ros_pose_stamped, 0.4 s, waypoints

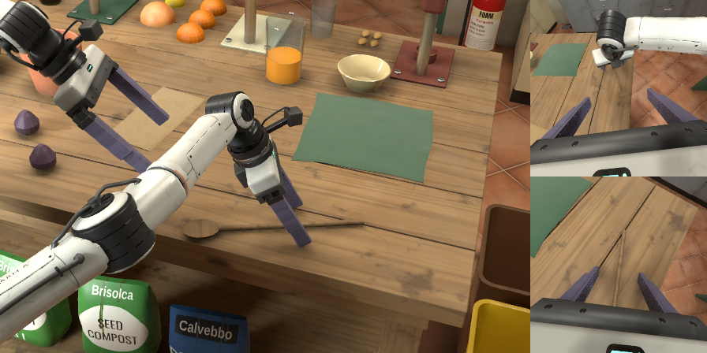R 703 -65 19, 44 -17 -88, -36 -93 0, 88. L 484 50 179, 59 -36 -72, -52 -85 0, 128. Camera 173 -894 886, 38 69 -62, 89 -46 4
right_pose: {position: {x: 0.7025, y: -0.0649, z: 0.0191}, orientation: {x: 0.954, y: -0.175, z: 0.240, w: 0.046}}
right_gripper: {position: 0.0878}
left_pose: {position: {x: 0.4841, y: 0.0502, z: 0.1793}, orientation: {x: 0.893, y: -0.250, z: 0.360, w: 0.103}}
left_gripper: {position: 0.1277}

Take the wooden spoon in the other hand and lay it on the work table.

right_pose: {position: {x: 0.6910, y: -0.0616, z: 0.0806}, orientation: {x: 0.953, y: -0.176, z: 0.243, w: 0.043}}
right_gripper: {position: 0.1278}
left_pose: {position: {x: 0.4841, y: 0.0499, z: 0.1790}, orientation: {x: 0.894, y: -0.250, z: 0.358, w: 0.100}}
